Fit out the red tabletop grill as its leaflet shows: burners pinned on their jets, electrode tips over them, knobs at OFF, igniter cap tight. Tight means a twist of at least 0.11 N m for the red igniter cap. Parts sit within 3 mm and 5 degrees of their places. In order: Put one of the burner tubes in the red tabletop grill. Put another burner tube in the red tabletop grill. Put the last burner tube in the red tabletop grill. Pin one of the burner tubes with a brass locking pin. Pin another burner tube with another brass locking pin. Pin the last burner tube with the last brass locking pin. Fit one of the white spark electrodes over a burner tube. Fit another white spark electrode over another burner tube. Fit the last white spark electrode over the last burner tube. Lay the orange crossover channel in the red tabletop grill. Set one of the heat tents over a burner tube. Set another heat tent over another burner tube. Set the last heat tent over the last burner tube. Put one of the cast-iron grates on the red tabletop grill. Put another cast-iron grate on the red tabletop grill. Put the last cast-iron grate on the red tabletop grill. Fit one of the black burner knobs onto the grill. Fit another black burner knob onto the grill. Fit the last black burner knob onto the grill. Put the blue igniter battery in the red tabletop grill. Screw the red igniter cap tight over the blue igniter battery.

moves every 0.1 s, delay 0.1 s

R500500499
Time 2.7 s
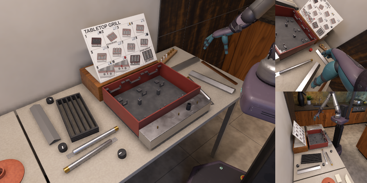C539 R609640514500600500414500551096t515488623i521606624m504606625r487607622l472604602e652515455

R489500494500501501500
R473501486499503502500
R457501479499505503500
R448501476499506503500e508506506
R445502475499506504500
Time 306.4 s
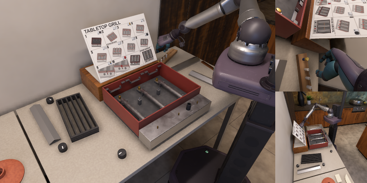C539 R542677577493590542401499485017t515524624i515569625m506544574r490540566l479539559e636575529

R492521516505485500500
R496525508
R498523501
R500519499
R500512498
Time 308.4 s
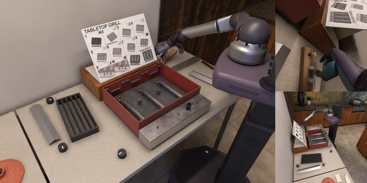C539 R539693583486588545405500470017t515524624i515569625m506544574r490540566l479539559e638605527

R508500498
R508499497
R507499497
R507499496e508504496
R507499494e508503496
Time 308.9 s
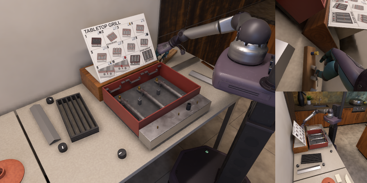C539 R542693582486588545405500470017t514525624i515569625m506544574r490540566l479539559e640605526

R506499492e508502497
R505500492e506499498
R504500492e505498499
R502499492t502499501e503497500
R501499492e502497500
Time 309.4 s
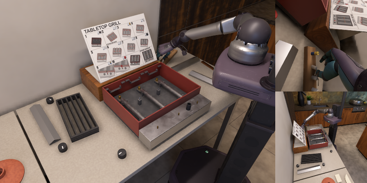C539 R544693580486588545405500470017t513524624i515569625m506544574r490540566l479539559e643605525

R501499494t503499501e501497500
R501500495e501498500
Rt504500500e501499500
hold
Rt505501500
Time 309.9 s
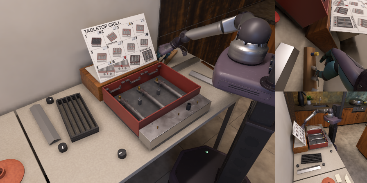C539 R544693579486588545405501470018t513523625i515569625m506544574r490540566l479539559e643604526

R500499498
Rt505501500
Rt505501500
hold
hold
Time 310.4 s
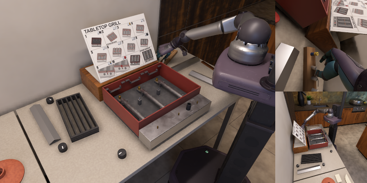C539 R544693578486588545405501470017t514524625i515569625m506544574r490540566l479539559e643604526

hold
R500500499t505500500
R499500500
R499500501
R498499501
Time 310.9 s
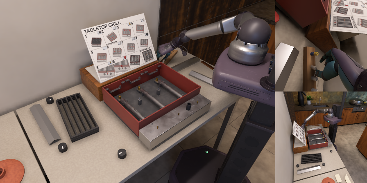C539 R544693579486588545405501470018t515524624i515569625m506544574r490540566l479539559e643604526

R498499501
R498498501
R499494501t502501500
R500490501t501501500
R500488500t500501500
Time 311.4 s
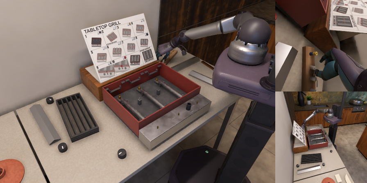C539 R543692579486588545405501470017t519524625i515569625m506544574r490540566l479539559e642605526

R501489500t497500500
R500492499
Rt497499500
hold
hold
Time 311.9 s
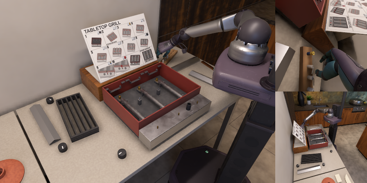C539 R543689580486588545405500470017t516524624i515569625m506544574r490540566l479539559e643602526

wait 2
R500498499e501501500
Re501501501
Re503502501
Re503503501
Re504504501
Re504505501
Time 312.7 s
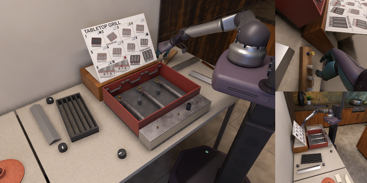C539 R543689580486588545405500470017t515524624i515569625m506544574r490540566l479539559e644603527

Re504506501
Re505507500
Re504507500
hold
R501499498e503505500
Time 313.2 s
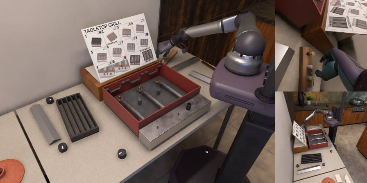C539 R543689580486588545405500470017t515524624i515569625m506544574r490540566l479539559e645605527

Re503505499
R501501499e501506500
Re501502500
R500500499
R500499498
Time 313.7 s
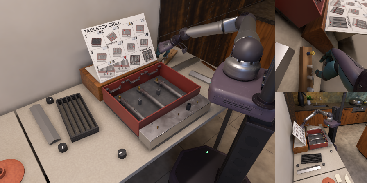C539 R543689580486588545405500470017t515524624i515569625m506544574r490540566l479539559e646607527

hold
hold
R501499499500499500500t500501500
R502499498500493500500
R504499498500487500500t500502500i500499500
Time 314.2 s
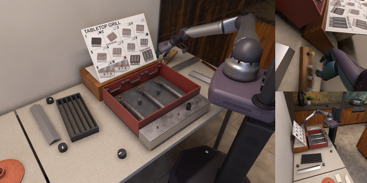C539 R543689580486588545405500469017t515524624i515569625m506544574r490540566l479539559e646607527

R505499497500481501500t499500500
R506498497500479501500t500501500
R506498497499478501500
R506498497499478500500t500501500i500499500
R506499497499478500500
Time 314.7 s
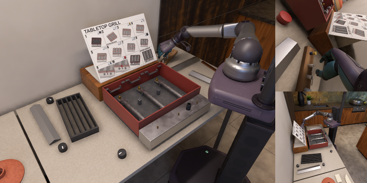C539 R545689579474588539416500446015t515526624i515568625m506544574r490540566l479539559e648617525

R506499497500478500500
R506499497500478500500
R505498498500478500500
R505499498500479500500
R503499499500479500500t500501500
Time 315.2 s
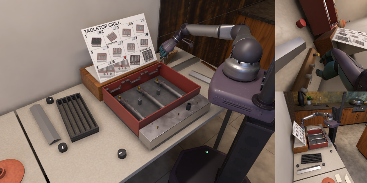C539 R547688578463588529439500421015t515526624i516568625m506544574r490540566l479539559e641621527

R502500499500480500500
R501500500500480500500
R501500500500480500500
R501500500500480500500t500501500
R501500500500480499500t499500500i500499500
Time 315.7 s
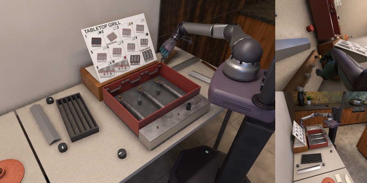C539 R547689578456588517463499407014t515527624i516568625m506544574r490540566l479539559e631622530

R501500500500480499500
R501500500500480499500
R501500500500481500500
R500500500500483500500
R500499500500487500500
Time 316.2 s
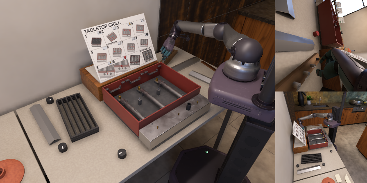C539 R547689578453588505487499401013t515527624i516567625m506544574r490540566l479539559e620622531

R500499499500491500500
hold
hold
R501499498501499499500
hold
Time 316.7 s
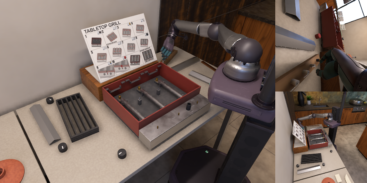C539 R547689577453588500497499400013t515527624i516567625m506544574r490540566l479539559e612622532

hold
R500499499500500500500
hold
hold
hold
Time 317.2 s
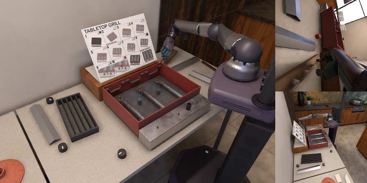C539 R547689578453588501498500400013t515527624i516567625m506544574r490540566l479539559e612621532

R501502498t501503499i500497499
R501504498t501508498i500493498m500500498r500500498l500500498
R501506499t501502500i500498500m501500500r500499500l500499500
R501506499t500504499i500496499m500500499r500500499l500500499
R501506499t500506499i500494499m500500497r500500497l500500497
R501506499t499497501i499501501m500500501r500500501l500500501
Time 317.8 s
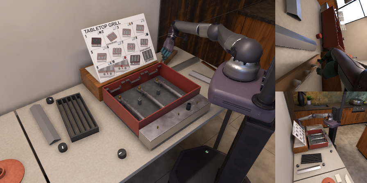C539 R547691578453588501498499400007t515532624i516564625m506543573r490540565l479539559e611622531

R501506499
R501506499m500500502r500500502l500500502
R501506499t500497500i500502500m500500501l500500501
R500506499
R500505499
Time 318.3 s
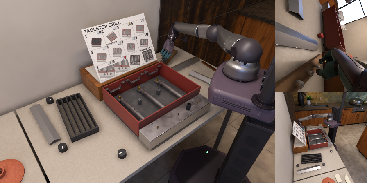C539 R547694578453588501498499400010t514529624i515565626m506543574r490540566l479539559e610624531

R500504499
hold
R500501498
hold
hold
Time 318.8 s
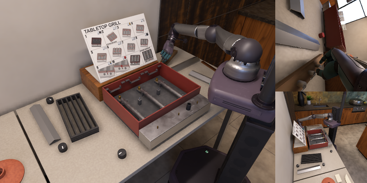C539 R547696578453588501498500400011t515528624i515565625m506543574r490540566l479539560e609625531

hold
Rt501501500
Rt501505499i501496499m500500499l500500499
R501499498t501500500i499500500m499500500l501500500
Rt500503499i500497499m500500499l500500499
Rt500506499i500494499m500500497r500500497l500501498
Rt500508498i501492498l501500497
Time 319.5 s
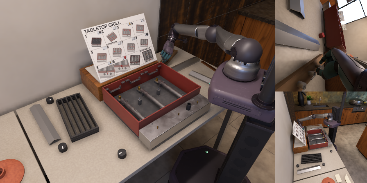C539 R547696577453588501498499400007t515531623i515563625m506543574r490540566l479539559e609625531

Rm500500497r500500497l501501497
Rt500497501i500503501m500500503r500500502l500500502
Rt500501500i500499500m500500502r500501502l500500501
Rt501504499i501496499m500501498r500501498l500500499
Rm500500497r500500497
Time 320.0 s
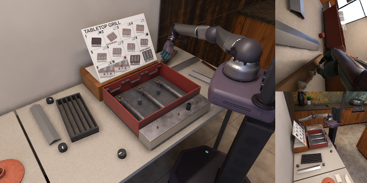C539 R547696577453588501498500400002t515534623i516559624m506543572r490541564l479539558e609625531

Rt500502500i500498500m500500497r500500497
Rt500501500i500499500m500500497r500500497l500501498
Rt500500501i499500500r499501498
Rm500500499r500501500
Ri500501500m500500502r500500502l500499501
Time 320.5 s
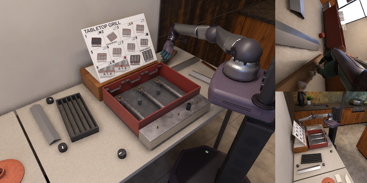C539 R547696577453588501498500400003t515534624i516559625m507544568r490541560l479541554e609625531

Rl500499502
Rt500500499m500500503r500500502l500499502
Rr500500502l501500502
Rt500503499i500497499
Ri500496499m500500499r500500499l500500499
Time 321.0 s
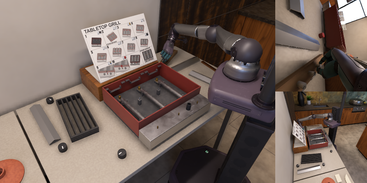C539 R547696577453588501498500400003t515534623i516560625m507544571r490541563l479540557e609625531

Rm500500498
Rm500500497r500500497
Rl500501498
Rr499501498
Rt500503499m500500499
hold
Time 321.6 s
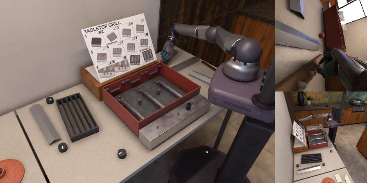C539 R547696577453588501498500400002t515534624i516559624m507544568r490541560l478540554e609625531

hold
R501497499
R501495499
R501494499
R501494499
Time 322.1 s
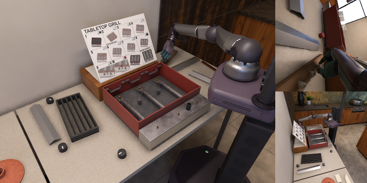C539 R548695577453588501498500400002t515535624i516559624m507544568r490542560l478541554e610624531

R500494499
R500493499
R500493498
R500493498
R501492499
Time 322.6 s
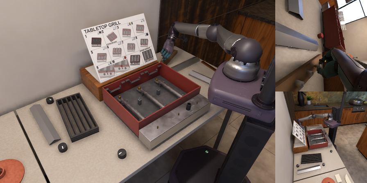C539 R547693577453588501498499400002t515535624i516559624m507544568r490542560l478541554e611623531

R501490499
R500489499e503499500
R500489498e503499500
R500491498
R500492498
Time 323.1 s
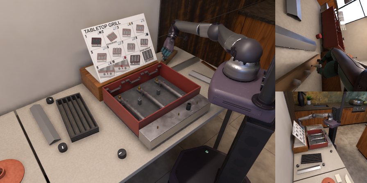C539 R548690578453588501498500400002t515535624i516559624m507544568r490542560l478541554e612622531

hold
R500496499
hold
hold
hold
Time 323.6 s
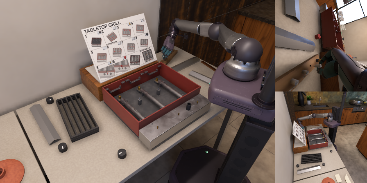C539 R547688577453588501498500400002t515535624i516559624m507544568r490542560l478541554e612621531

R501492495500505499500
R502485491500511498500
R503479487500516498500
R504477485499518498500
R503477485499518497500
R503477485499518497500
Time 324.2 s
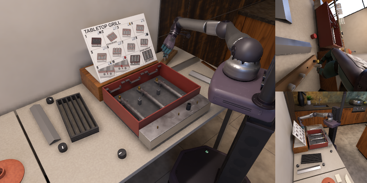C539 R548683575456590507484500401002t515535624i516559624m507544568r490542560l478541554e625618531

R503477485499518497500
R504478484499518498500
R503482483498518498500e532490492
R501486483497519498500e529493491
R500489483497520497500
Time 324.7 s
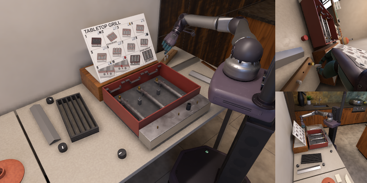C539 R550674569464592517457499410002t515535623i516559624m507544568r490542560l478541554e642612528

R499490483497521497500
R500491483496520497500
R500491483496520497500
R499491483496520498500
R499491482497521497500
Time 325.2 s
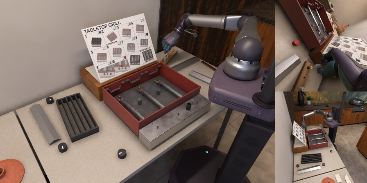C539 R550671564472594520435498424002t515535623i516559624m507544568r490542560l478541554e649607525

R499492482496521497500
R499491483496520497500
R499492483496520498500
R499491483497520498500e508473492
R499491483497521497500e505469492
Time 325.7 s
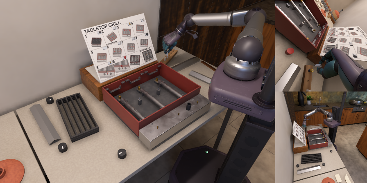C539 R549668557483596522416497445002t515535623i516559624m507544568r490542560l478541554e655598522

R499491483497521497500e502465492
R499490483496520497500e497460492
R499491483496520498500e493456491
R499493482497520498500e489452490
R499496480499521499500e483446488
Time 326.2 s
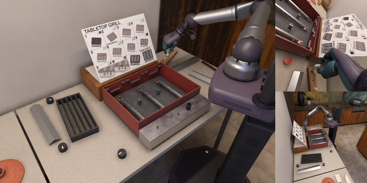C539 R549664551494598520403499474002t515535623i516559624m507544568r490542560l478541554e654580518

R499497479500521499500e474440485
R499498478500521500500
R498498478500521500500
R498498477500521500500
R499498478500522500500
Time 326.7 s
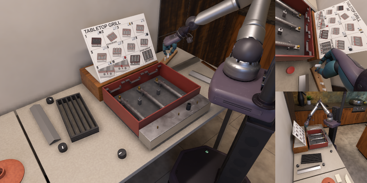C539 R549664543500598520400500500002t515535623i516559624m507544568r490542560l478541554e643559513

R499496479500522500500
R499494481501522501500
R499493482501522501500
R500494482501522500500
R501494483501521500500
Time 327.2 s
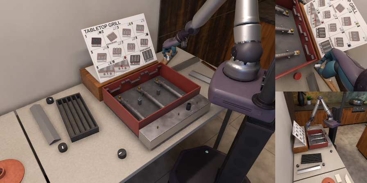C539 R548663534506598519405500533002t515535623i516559624m507544568r490542560l478541554e603533492

R501496488501515500500
hold
hold
hold
hold
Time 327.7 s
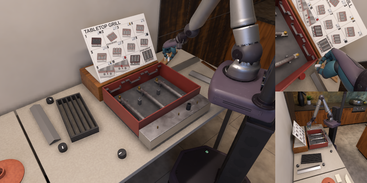C539 R548662530509598518412499548002t515535623i516559624m507544568r490542560l478541554e594530484

R501499499
R501499496500504499500
R500498490500510500500
R500498484500516500500
R499497480501520500500
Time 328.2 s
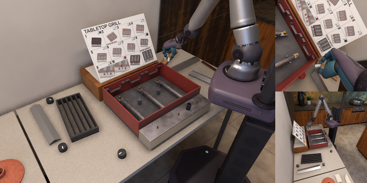C539 R548662529511598517415500553002t515535623i516559624m507544568r490542560l478541554e589529480

R502498477501521499500
R505499474502520498500
R508501472502520496500
R510501471502520496500
R510501470502520495500
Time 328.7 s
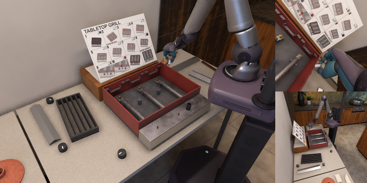C539 R549662520516598515431500572002t515535623i516559624m507544568r490542560l478541554e577529465

R511500470502520495500
R510501471502519495500e463526413
R509501473502517496500e463540402
R508501475502515497500e463563387
R505500476502514498500e469588374
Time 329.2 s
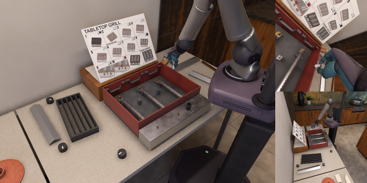C539 R554663507527596511455503589002t515535623i516559624m507544568r490542560l478541554e559541425

R504498475503515498500e483601378
R505497473503517498500
R509498471503518497500
R511500471502519496500
R512501471502520495500
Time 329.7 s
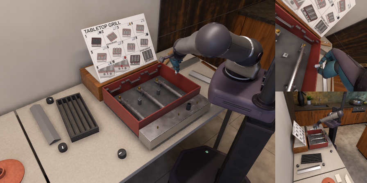C539 R556663497532595508473501596002t515535623i516559624m507544568r490542560l478541554e556571390

R513503473502518495500
R516508476502513494500
R519513480501508494500
R521517482500506493500e515523485
R521519483500505493500e514521488
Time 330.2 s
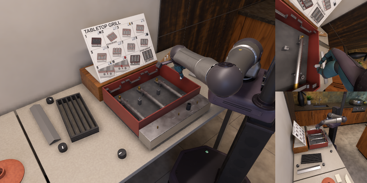C539 R562665485540592503495499600002t515535623i516559624m507544568r490542560l478541554e565592374

R521519483500504494500e515520489
R519520486500504495500e511517492
R515523491499504497500e504515495
R512526495499505498500
R509529498499505499500
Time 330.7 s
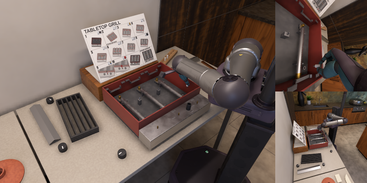C539 R570674479547589500501499600002t515535623i516559624m507544568r490542560l478541554e569600371

R509527500500505500500
R508523500
R506516500500503501500
R504509500
R502504500
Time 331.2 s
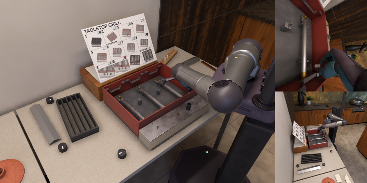C539 R573683479547588497507499600002t515535623i516559624m507544568r490542560l478541554e566604372

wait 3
R501500501
hold
R501503500501501500500
R501505500502502501500
R501507500503503501500
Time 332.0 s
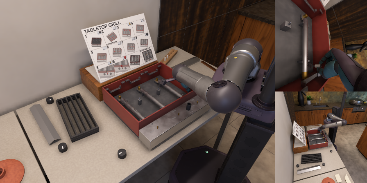C539 R573684479546589497508499600002t515535623i516559624m507544568r490542560l478541554e566604372

R500507500504504501500
R500506500
R500505500502503501500
R501503500501502501500
hold
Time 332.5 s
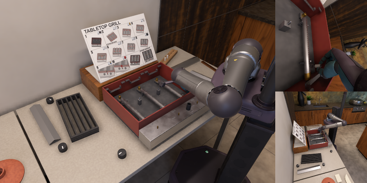C539 R573687478545589499512495599002t515535623i516559624m507544568r490542560l478541554e567609371

hold
R501500501
hold
R501500501
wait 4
R501500502
hold
R501501502
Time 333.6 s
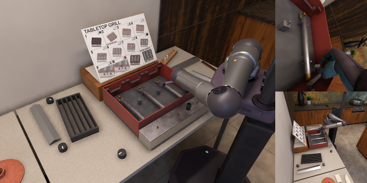C539 R573687479545589499513495599002t515535623i516559624m507544568r490542560l478541554e567609371

hold
R501500501
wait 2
R501500501e503505498
R501501501e503505498
R501502501e503506498
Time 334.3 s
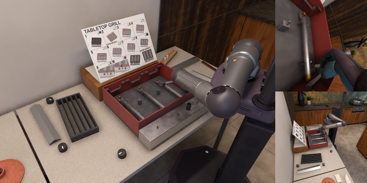C539 R573687479545589499513495599002t515535623i516559624m507544568r490542560l478541554e567610371

R501503500e501502499
hold
R501502500
hold
R501502500
